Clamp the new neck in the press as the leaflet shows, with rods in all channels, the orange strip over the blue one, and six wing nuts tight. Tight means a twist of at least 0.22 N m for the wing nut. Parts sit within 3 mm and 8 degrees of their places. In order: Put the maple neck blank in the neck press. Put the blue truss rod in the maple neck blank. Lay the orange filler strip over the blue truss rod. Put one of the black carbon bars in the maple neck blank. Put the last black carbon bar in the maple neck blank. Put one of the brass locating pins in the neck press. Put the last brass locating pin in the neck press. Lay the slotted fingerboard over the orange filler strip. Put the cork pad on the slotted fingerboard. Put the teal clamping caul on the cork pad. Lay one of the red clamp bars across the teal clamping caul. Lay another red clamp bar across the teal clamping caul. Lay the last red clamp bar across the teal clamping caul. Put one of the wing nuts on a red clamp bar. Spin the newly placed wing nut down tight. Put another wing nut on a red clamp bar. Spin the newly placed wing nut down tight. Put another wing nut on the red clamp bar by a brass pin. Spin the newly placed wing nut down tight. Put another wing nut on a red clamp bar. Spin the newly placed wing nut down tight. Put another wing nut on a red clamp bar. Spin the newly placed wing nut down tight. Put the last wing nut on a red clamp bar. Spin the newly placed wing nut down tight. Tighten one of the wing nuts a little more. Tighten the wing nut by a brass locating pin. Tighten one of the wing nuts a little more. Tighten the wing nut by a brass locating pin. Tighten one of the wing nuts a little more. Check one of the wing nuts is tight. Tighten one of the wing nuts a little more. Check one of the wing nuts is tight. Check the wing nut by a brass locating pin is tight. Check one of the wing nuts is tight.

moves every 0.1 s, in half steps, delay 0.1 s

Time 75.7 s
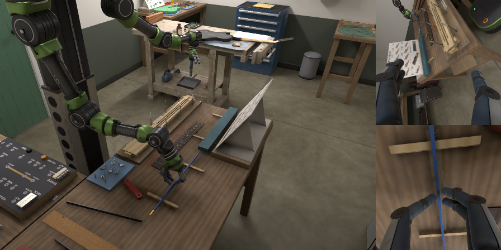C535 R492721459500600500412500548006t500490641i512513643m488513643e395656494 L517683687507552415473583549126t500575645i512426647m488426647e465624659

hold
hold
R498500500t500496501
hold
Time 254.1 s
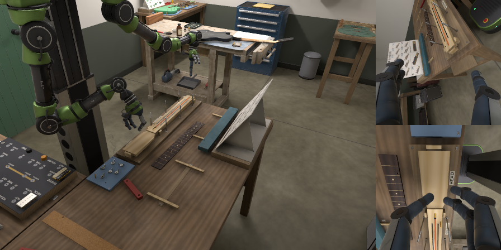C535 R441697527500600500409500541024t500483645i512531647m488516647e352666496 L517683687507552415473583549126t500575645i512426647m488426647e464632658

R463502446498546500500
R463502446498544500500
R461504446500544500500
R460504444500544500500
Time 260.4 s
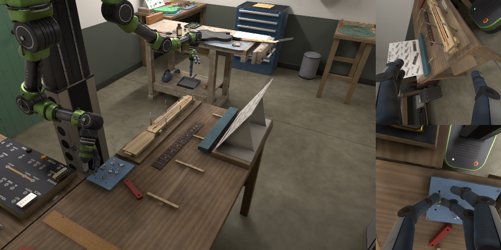C535 R400715469500600500523500597008t500494644i512531647m488508644e326657521 L517683687507552415473583549126t500575645i512426647m488426647e464631659

R498480498
hold
hold
hold
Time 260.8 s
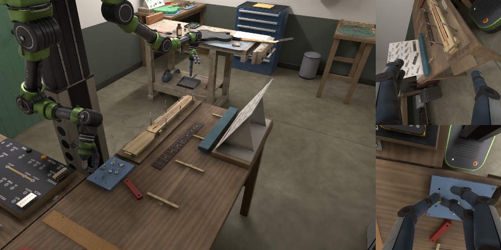C535 R400711469500600500523500597008t500494644i512531647m488508644e326657521 L517683687507552415473583549126t500575645i512426647m488426647e464631659

hold
hold
hold
R500502498
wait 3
R500486502500496500500
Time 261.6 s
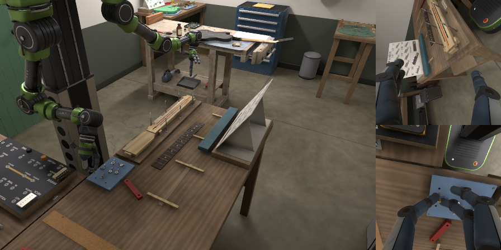C535 R401712469500600500523500597008t500494644i512531647m488508644e326657521 L517683687507552415473583549126t500575645i512426647m488426647e464631659

R503470505500492500500
R506448510500486500500
R509432516500482500500
R515426524500476500500
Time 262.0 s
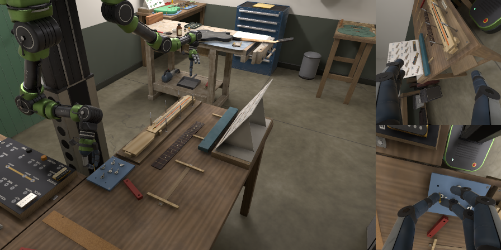C535 R402706470500600499518501598008t500494644i512531647m488508644e326657520 L517683687507552415473583549126t500575645i512426647m488426647e464631659

R520428531502472498500
R523434536502468498500
R524440540502468500500
R527448545500466500500
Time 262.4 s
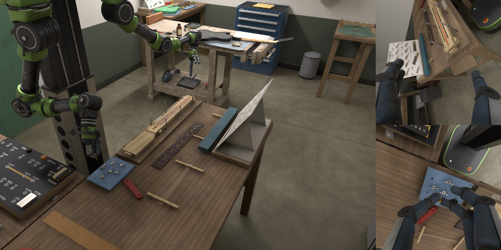C535 R405694475500600500502500600008t500494644i512531647m488508644e324657516 L517683687507552415473583549126t500575645i512426647m488426647e464631659

R528456549500466500500
R530468550500468500500
R528476549502470500500
R523484542502474500500
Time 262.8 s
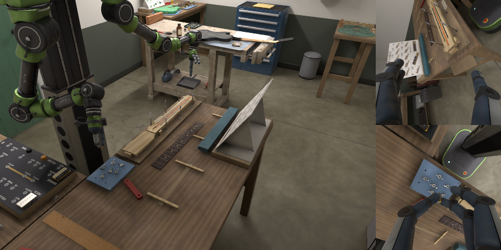C535 R410687483500600499482501598008t500494644i512531647m488508644e325658507 L517683687507552415473583549126t500575645i512426647m488426647e464631659

R517488533502480498500
R508494520
hold
R500500502500498500500
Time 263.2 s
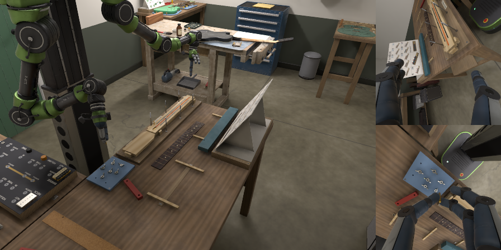C535 R413685489500600500472500596008t500494644i512531647m488508644e327659501 L517683687507552415473583549126t500575645i512426647m488426647e464631659

R498500500
hold
hold
B501503500
B502511500
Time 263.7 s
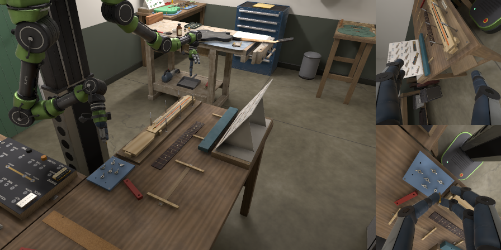C535 R413685489500600500471500596008t500494644i512531647m488508644e327659501 L517683687507552415473583549126t500575645i512426647m488426647e464631659

B504522500
B507533500
B509543500
B510549500
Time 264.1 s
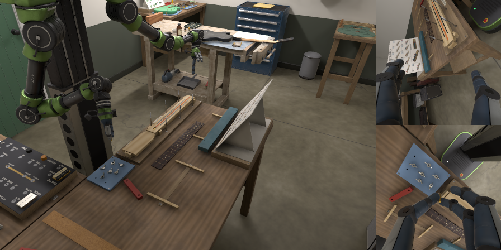C535 R420685497501600500471500596008t500494644i512531647m488508644e333659508 L523682695507552415473583549126t500575645i512426647m488426647e470631665

B511553499
B511553499
B510551500
B509545500
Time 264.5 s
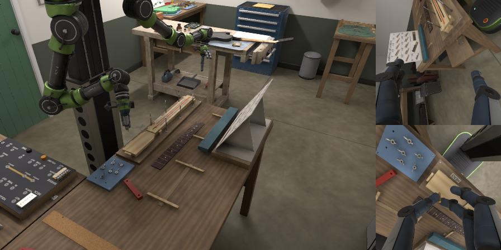C535 R436685516500600499472501596008t500494644i512531647m488508644e348659525 L540683714507552415473583548126t500575645i512426647m488426647e485631683

B508538500
B506528500
B504517500
hold
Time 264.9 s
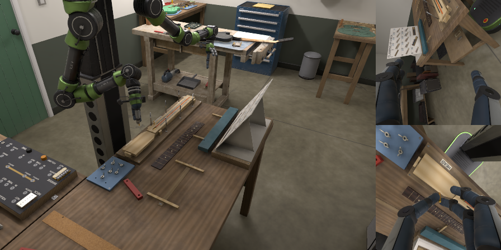C535 R446685528500600499472501596008t500494644i512531647m488508644e358659539 L550683726507552415473583548126t500575645i512426647m488426647e496632695

hold
hold
hold
hold
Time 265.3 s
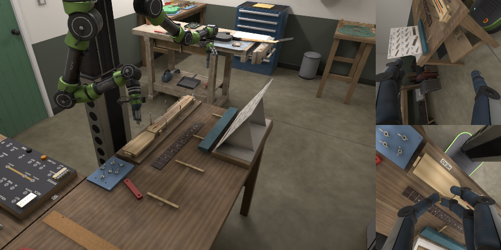C535 R445685527500600500472500596008t500494644i512531647m488508644e359659540 L549682725507552415473583549126t500575645i512426647m488426647e497632696

hold
hold
hold
hold
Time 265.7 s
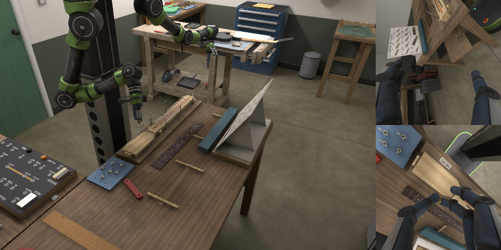C535 R446685528500600499472501596008t500494644i512531647m488508644e360659539 L550683726507552415473583548126t500575645i512426647m488426647e497631697

hold
hold
hold
R506500508500494500500
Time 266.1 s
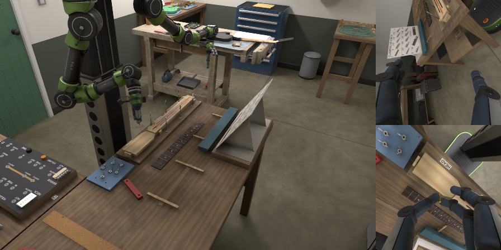C535 R445685527500600500472500596008t500494644i512531647m488508644e360659540 L550683725507552415473583549126t500575645i512426647m488426647e497632697

R515502516500488500500
R525504526500478500500
R535506537500472500500
R545508547500466500500
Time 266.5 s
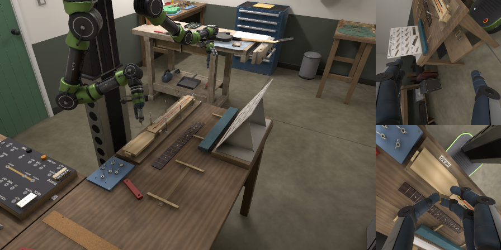C535 R449686530500600499464501593008t500494644i512531647m488508644e361660538 L550683725507552415473583549126t500575645i512426647m488426647e497631697

R551508557502462500500
R551506565502460498500
R549506571502460498500
R550506577500462498500
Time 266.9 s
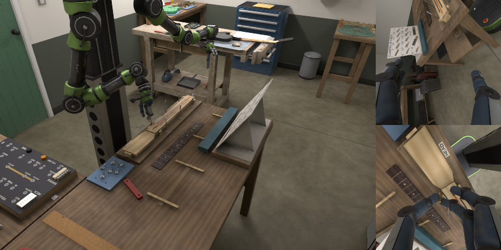C535 R457687540500600500445500583008t500494644i512531647m488508644e369663535 L550683725507552415473583549126t500575645i512426647m488426647e497631697

R553506582500462500500
R553504590500464500500
R554504596502468500500
R557502601502470500500
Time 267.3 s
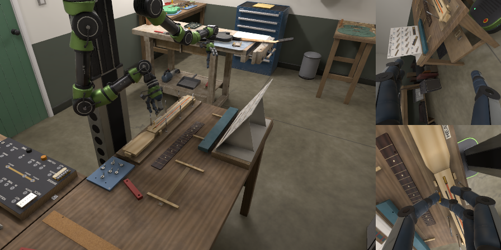C535 R466688554500600499428501570008t500494644i512531647m488508644e379665534 L550683725507552415473583549126t500575645i512426647m488426647e497632697

R560502604502472498500
R560500606502474498500
R558502606502478498500
R556500605502484500500
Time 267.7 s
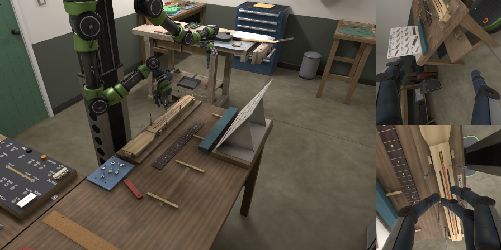C535 R477689572500600499418500557008t500494644i512531647m488508644e393667539 L550683725507552415473583549126t500575645i512426647m488426647e497632697

R554498605504490501500
R554498607504492501500
R553500609
R553500609504494499500
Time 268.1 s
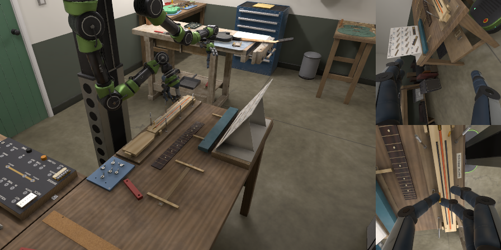C535 R486689590499600500414499552008t500494644i512531647m488508644e407667549 L550683725507552415473583549126t500575645i512426647m488426647e497632697

R551500608
R551496608504494499500
R553494609
R554494607
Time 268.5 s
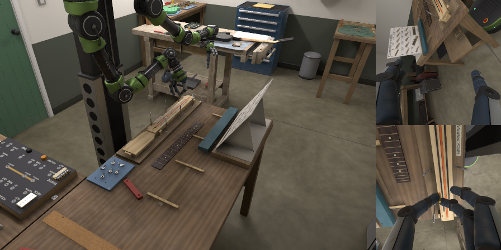C535 R495689608499600502413498549008t500494644i512531647m488508644e419663560 L550683725507552415473583549126t500575645i512426647m488426647e497632697

R554498605502498500500
R554500605
R556504603
R555516599
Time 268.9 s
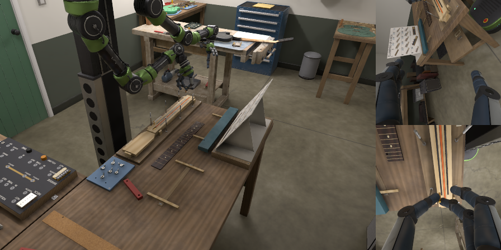C535 R505689626498600502412497548008t500494644i512531647m488508644e430656573 L550683725507552415473583549126t500575645i512426647m488426647e497632697

R551532592
R536558566
R520578537
R505582513
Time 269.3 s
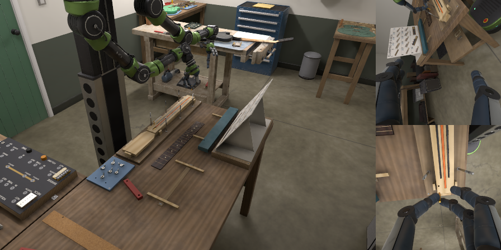C535 R514696641498600502412497548008t500494644i512531647m488508644e439647585 L550683726507552415473583549126t500575645i512426647m488426647e497632696

R498570502
R495544497
hold
R496506499
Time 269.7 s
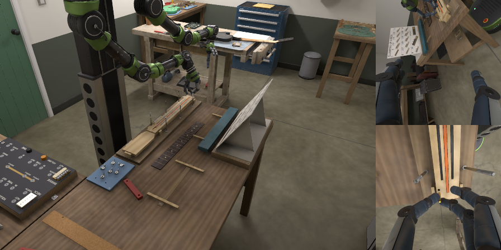C535 R514707642498600502412497548008t500494644i512531647m488508644e440645586 L550683725507552415473583549126t500575645i512426647m488426647e497632696

hold
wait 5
R496496499
hold
hold
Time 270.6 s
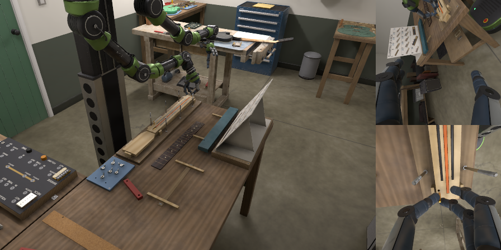C535 R514707642499600502412497548008t500494644i512531647m488508644e439646586 L550683725507552415473583549126t500575645i512426647m488426647e497632696

hold
R499502496
R497506493
R497508493
R497508495
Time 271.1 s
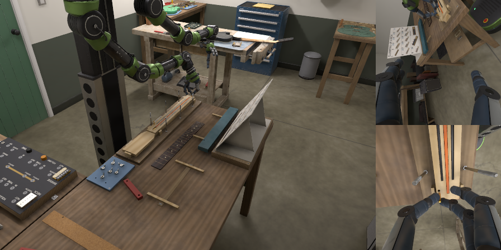C535 R514707641499600502412497548008t500494644i512531647m488508644e439646585 L550683725507552415473583549126t500575645i512426647m488426647e497632696

hold
R497502497
hold
hold
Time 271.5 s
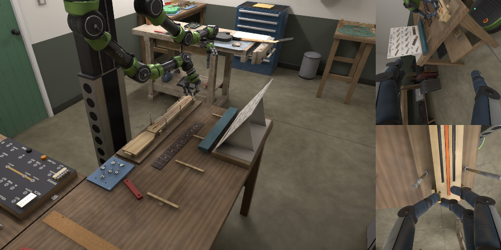C535 R514709641498600502412497548008t500494644i512531647m488508644e439646585 L550683725507552415473583549126t500575645i512426647m488426647e497632696

hold
R496500499
hold
R496502499
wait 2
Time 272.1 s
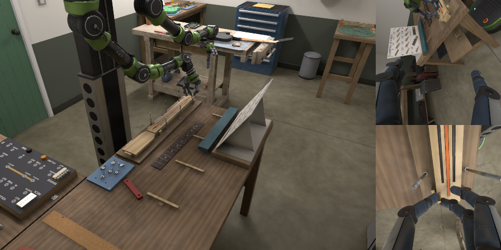C535 R514709641498600502412497548008t500494644i512531647m488508644e439646585 L550683725507552415473583549126t500575645i512426647m488426647e497632696

hold
hold
R498496500
hold
R500496500
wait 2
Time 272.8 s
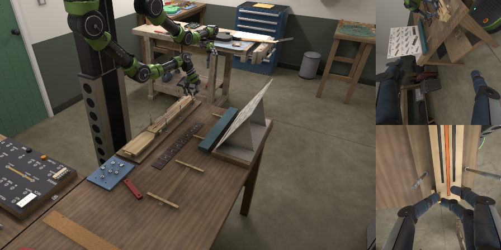C535 R514709641498600502412497548008t500494644i512531647m488508644e439646585 L550683725507552415473583549126t500575645i512426647m488426647e497632696

R496500499
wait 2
R496500499
R498502500
R498504500
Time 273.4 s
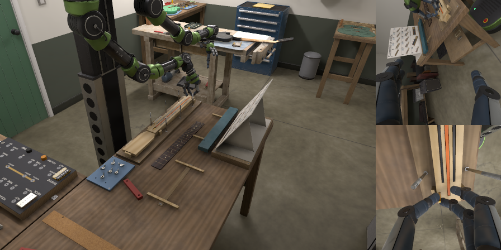C535 R514709641498600502412497548008t500494644i512531647m488508644e439646585 L550683725507552415473583549126t500575645i512426647m488426647e497632696

hold
R498502498
R498504498
R497504497
